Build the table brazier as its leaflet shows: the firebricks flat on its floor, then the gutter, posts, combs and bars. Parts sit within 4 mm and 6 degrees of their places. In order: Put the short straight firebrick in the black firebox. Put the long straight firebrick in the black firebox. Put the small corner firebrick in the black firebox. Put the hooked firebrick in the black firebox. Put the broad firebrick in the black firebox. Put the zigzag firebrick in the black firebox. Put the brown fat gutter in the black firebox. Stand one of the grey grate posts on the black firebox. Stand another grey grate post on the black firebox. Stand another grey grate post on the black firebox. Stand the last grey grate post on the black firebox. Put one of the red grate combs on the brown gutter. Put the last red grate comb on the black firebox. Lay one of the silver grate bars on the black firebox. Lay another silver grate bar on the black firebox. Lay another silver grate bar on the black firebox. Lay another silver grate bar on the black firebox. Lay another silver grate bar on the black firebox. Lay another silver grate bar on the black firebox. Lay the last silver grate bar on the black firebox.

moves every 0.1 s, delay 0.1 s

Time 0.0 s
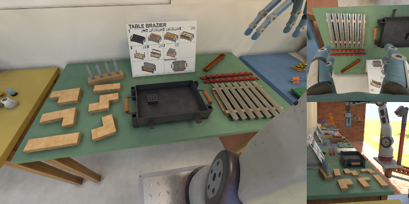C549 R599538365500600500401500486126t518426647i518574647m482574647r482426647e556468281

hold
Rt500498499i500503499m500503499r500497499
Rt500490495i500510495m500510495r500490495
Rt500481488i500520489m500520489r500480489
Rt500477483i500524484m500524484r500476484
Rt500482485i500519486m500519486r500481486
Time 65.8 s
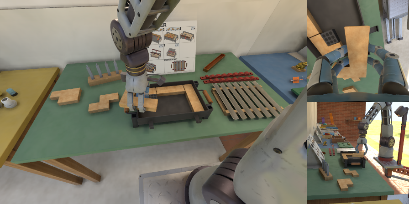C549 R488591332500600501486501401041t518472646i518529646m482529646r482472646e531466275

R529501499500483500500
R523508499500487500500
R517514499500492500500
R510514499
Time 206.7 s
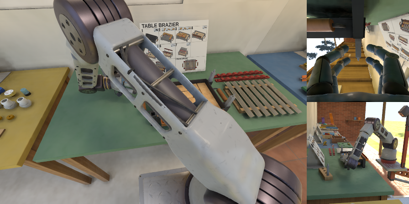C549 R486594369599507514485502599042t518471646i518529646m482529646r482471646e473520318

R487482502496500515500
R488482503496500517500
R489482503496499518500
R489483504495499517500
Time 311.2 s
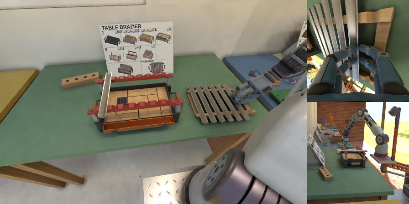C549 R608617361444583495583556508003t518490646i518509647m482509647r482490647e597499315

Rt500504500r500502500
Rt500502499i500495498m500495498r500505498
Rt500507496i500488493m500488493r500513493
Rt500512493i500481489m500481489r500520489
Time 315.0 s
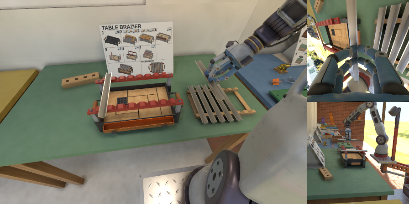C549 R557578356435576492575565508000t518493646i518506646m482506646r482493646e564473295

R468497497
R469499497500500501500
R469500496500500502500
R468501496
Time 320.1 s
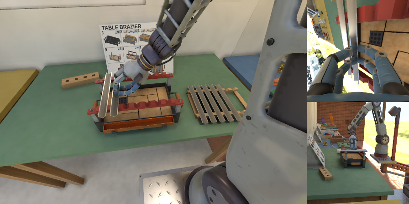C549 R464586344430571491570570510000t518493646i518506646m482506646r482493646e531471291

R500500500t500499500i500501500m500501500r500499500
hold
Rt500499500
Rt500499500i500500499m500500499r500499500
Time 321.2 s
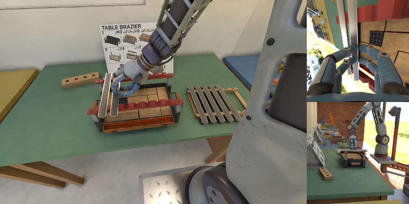C549 R464586344430571491570570510008t518488646i518512646m482512646r482487646e531471291

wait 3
R503497501
R507494501
R510492501
R514491501
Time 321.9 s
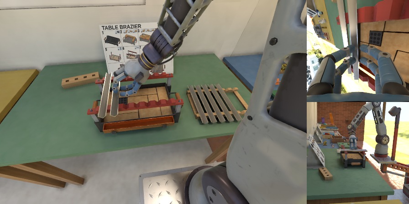C549 R466584345430571492570570510011t518486646i518513646m482513646r482487646e532470290

R523493503
R533496504
R542497506
R548497507
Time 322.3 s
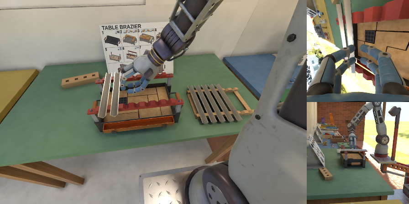C549 R475581346430571492570571510011t518486646i518513646m482513646r482487646e536469288

R549498507499500499500
R549499506
R550498507500501499500
R551497508
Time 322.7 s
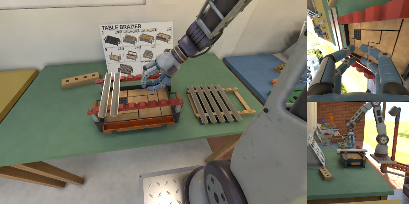C549 R496580348430571491570570509011t518486646i518513646m482513646r482487646e543469288

R551497508500500498500
R551498508
R551500507
R551504506500500499500
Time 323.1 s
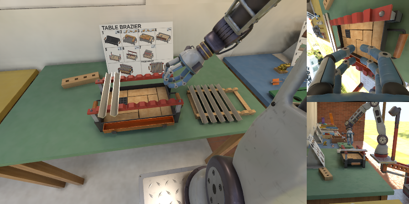C549 R517579352431572492571569509011t518486646i518513646m482513646r482487646e549469289

R551508506
R552511506500501499500
R551514504
R549515502
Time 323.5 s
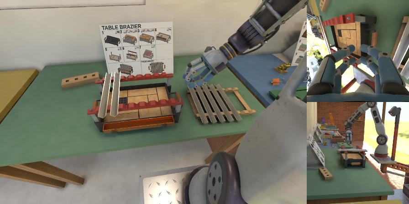C549 R539582354431572493572569508011t518486646i518513646m482513646r482487646e558472294

R548516503499500499500
R548515503
R547516505500500499500
R547518506
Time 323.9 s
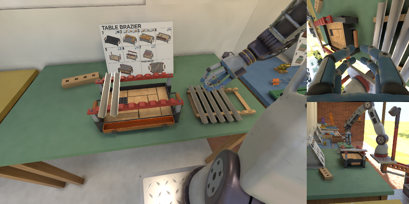C549 R560588355432573493572569507011t518486646i518513646m482513646r482487646e569477301

R547519507500500498500
R548518507
R547517507500501499500
R547517506
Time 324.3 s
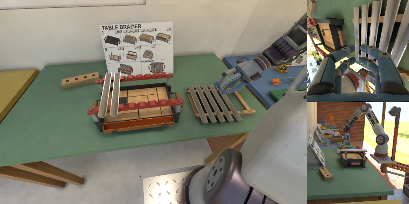C549 R580596358433574493573568507011t518486646i518513646m482513646r482487646e582484308

R544520505
R539525504500500499500
R525528503
R510528501
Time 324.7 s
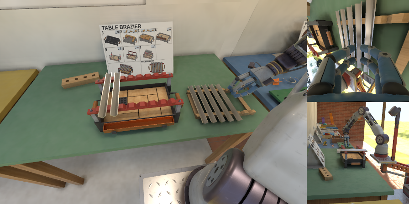C549 R599604360433574493573568507011t518486646i518513646m482513646r482487646e594495313

R501522499
R499514499
R499506499
R499502500
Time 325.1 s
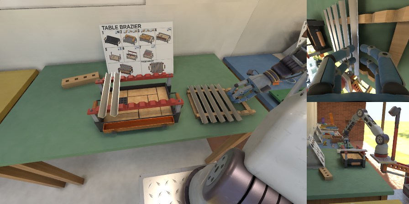C549 R601614360433574493574567507011t518486646i518513646m482513646r482487646e598500316

hold
hold
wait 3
R500501500
R498503499500501500500
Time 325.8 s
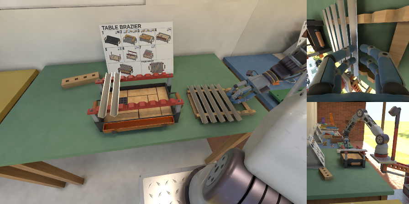C549 R601614360433574493574567507011t518486646i518513646m482513646r482487646e598500316

R497504499
R497505499
R496505499
R496505499
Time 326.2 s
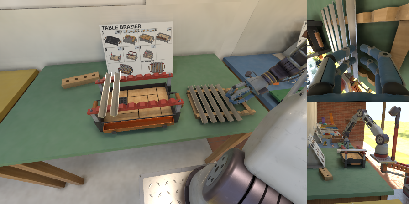C549 R600616360433574494574567506011t518486646i518513646m482513646r482487646e598500316

R497504500
R497504500
hold
hold
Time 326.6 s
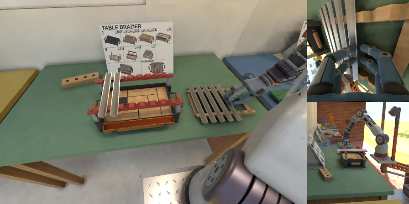C549 R599618360433574494574567506011t518486646i518513646m482513646r482487646e598501317

hold
Rt500502500i500497500m500498500r500503500
Rt500504500i500496500m500496500r500505500
Ri500496500
Rt500504500i500496500m500496500r500505500
Rt500499500i500496500m500496500r500500499
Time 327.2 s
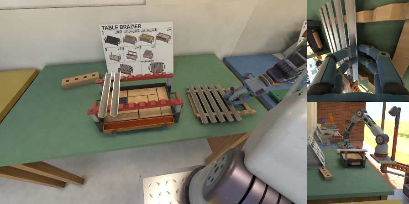C549 R599618360433574494574567506004t518489646i518510646m482510646r482490647e598501317

Ri500496500m500496500r500499499
Rt500499500i500498500m500498500r500502499
Rt500506498i500494497m500494497r500510497
Rt500511496i500487493m500488493r500517493
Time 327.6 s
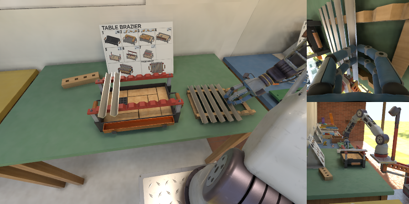C549 R599618360433574494574567506001t518489646i518506646m482506646r482490647e598501317

Rt500514494i500483490m500483491r500521490
hold
Rt500511495
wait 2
R501499501
R500497501
R500493500
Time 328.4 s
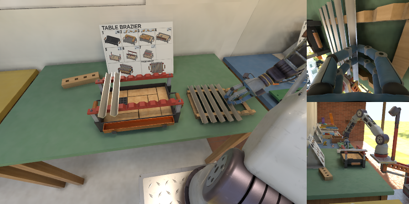C549 R598618360433574494574567506000t518492646i518505645m482505645r482492646e598501317

R500490499
R500489500
R500488500
R498485500
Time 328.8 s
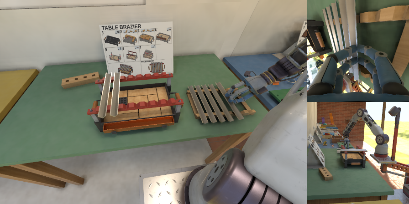C549 R598614360433574494574567506000t518492646i518505645m482505645r482493646e597499316

R497481499
R497480500
R498480500
R496479500
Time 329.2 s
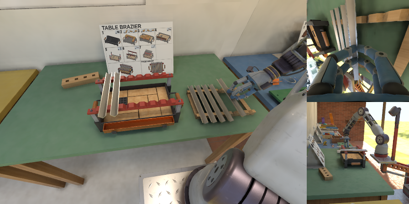C549 R597607360433574494574567506000t518492646i518505645m482505645r482493646e594495313

R492479499
R485478499
R480478500
R476479499501499501500
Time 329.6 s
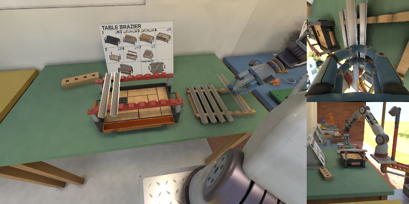C549 R594598359433574494574567506000t518492646i518505645m482505645r482493646e589489309

R474482498
R473483496500499501500
R473484496
R473485497500499501500t500511494i500485492m500484492r500520490
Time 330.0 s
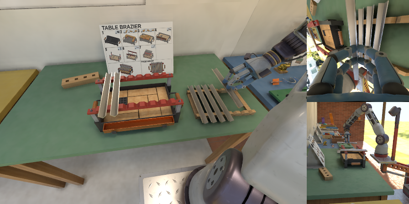C549 R583590358433574494573567507000t518492646i518504645m482505645r482493646e581483305

R472485499500499501500
R472486499500499501500
R471486499500499501500
R470487499500499501500
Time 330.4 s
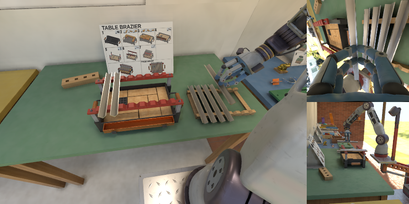C549 R571584357432573493573568508000t518492645i518505645m482505645r482493646e573478301

R469488497500499501500
R469491496
R469493496
R469495496500499501500
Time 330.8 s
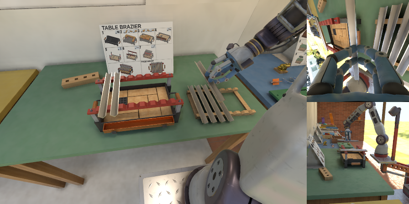C549 R558579356432573492572569509000t518492645i518505645m482505645r482493646e566474297

R469495496
R469497496
R470498497501500501500
R469499496
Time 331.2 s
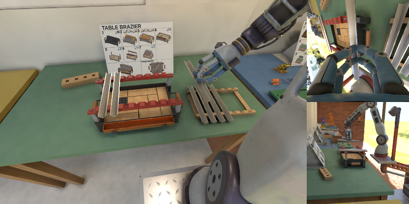C549 R545578355431572491572569510000t518492645i518505645m482505645r482493646e559472293

R469499495
R468499497
R469499498500499501500
R469499497
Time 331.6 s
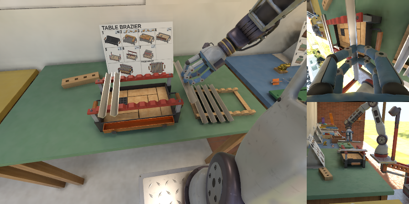C549 R531577353431572492571569510000t518492645i518505645m482505645r482493646e554470290

R469499496
R469498497
R468498497
R467499495
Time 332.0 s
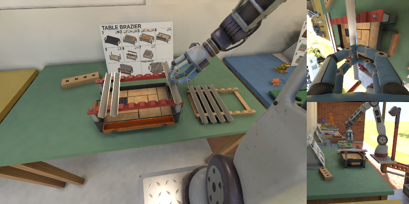C549 R518577352431572491571570511000t518492645i518505645m482505645r482493646e549469288

R468500494
R469500494500500501500
R470500494
R470499496
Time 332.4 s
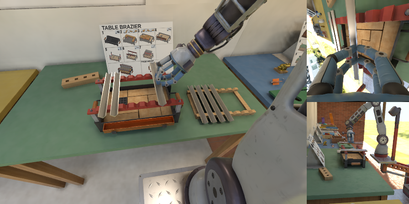C549 R504577350431571491571570511000t518492645i518505645m482505645r482493646e545468286

R470499497
R469501497500499501500
R469502497
R470504498
